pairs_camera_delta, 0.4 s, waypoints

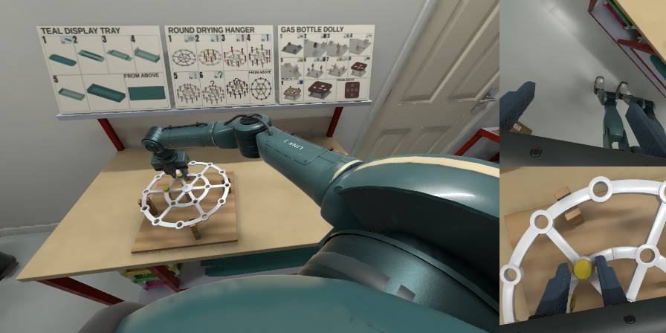R -280 32 664, -4 53 85, 99 -8 9, 31. L -545 200 143, 0 75 67, 79 -40 45, 110. Base. Head -37 42. Camera 1407, 0 -75 -67

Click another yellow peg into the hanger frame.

R: position x=+1 y=-16 z=-13 grip=+4 | L: position x=+0 y=+0 z=+0 | base forward=+0 left=+0 turn_left=+0.0 | head pan=+0.1 tilt=+0.0
